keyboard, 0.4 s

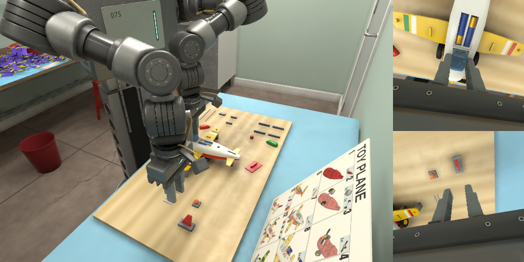R -69 444 397, 0 100 0, -49 0 -87, 24. L -34 474 670, 0 100 0, -48 0 -87, 25. Camera 1364, -3 56 82, 100 4 0

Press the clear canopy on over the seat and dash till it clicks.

L> f5 x10
